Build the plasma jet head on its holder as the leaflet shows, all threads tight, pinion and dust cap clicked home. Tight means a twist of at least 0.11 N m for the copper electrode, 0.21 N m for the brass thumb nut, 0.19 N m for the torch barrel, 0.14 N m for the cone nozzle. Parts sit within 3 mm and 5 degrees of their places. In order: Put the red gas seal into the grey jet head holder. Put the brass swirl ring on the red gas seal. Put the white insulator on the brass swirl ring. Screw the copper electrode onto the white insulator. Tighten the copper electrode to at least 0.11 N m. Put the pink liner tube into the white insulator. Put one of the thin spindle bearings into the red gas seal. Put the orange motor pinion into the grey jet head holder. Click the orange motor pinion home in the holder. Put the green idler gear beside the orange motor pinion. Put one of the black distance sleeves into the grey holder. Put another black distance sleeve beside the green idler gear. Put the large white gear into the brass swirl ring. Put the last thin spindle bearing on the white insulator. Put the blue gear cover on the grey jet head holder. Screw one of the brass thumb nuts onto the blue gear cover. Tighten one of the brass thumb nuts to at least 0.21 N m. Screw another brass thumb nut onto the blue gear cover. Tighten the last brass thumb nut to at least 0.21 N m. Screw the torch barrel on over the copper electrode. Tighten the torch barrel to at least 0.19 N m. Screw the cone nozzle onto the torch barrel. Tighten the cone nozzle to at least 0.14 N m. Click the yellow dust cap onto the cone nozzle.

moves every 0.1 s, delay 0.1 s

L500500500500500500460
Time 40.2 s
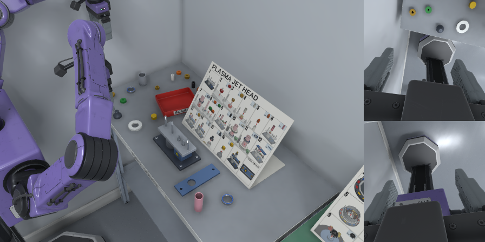C544 R441659441500600500560500420094e454628361 L425659541500600500560500420094e350623510

L504501505500501500460
L511502513500504500460
L520504522500506500485
L527506530500508500500
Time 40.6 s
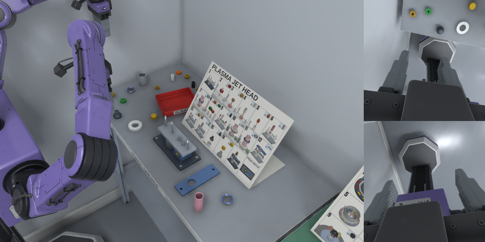C544 R441659441500600500560500420094e454628361 L429659545500600500556500417043e354625511

L528507532500509500500
L525506529500508500500
L518505521501506500500
hold
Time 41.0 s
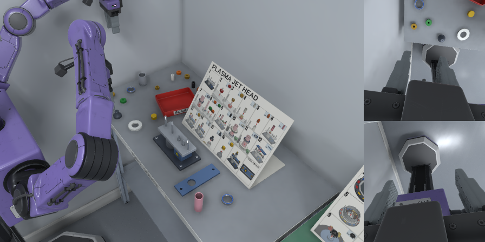C544 R441659441500600500560500420094e454628361 L436661554500600499550500413043e368634513

hold
hold
hold
hold
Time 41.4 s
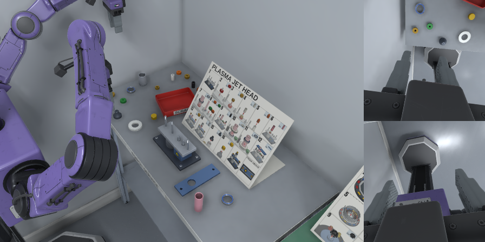C544 R441659441500600500560500420094e454628361 L437662555500600500549500413043e370635513

hold
R500497500 L500497500e500498501
R500490500e500491500 L500490500e500491501
R499481500e500481500 L500481500e500483501
R499472500e499474500 L500472500e502476500
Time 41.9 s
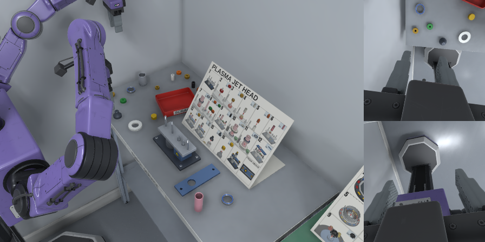C544 R441658441500600500560500420094e454626361 L437660555500600500549500413043e370633513

R499466499e497469500 L500466500e504474499
R500466499e498469500 L500466500e504473499
R500468500e498470500 L500468500e502472499
R500474500e501472500 L500473500e498470501
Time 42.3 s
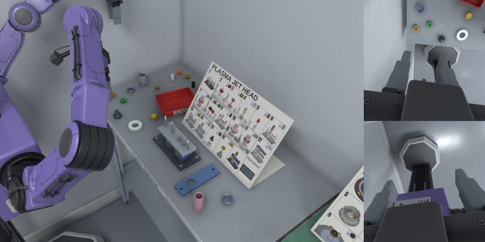C544 R441648441500600500560500420094e453616362 L437650555500600500549500413043e371625513

R500482500e503478500 L500481500e495473502
Le495482502
R500496500
hold
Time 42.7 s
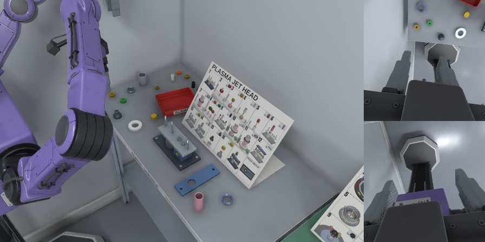C544 R441642441500600500560500420094e454611361 L437644555500600500549500413043e370618514

hold
hold
B500500497
B500500489
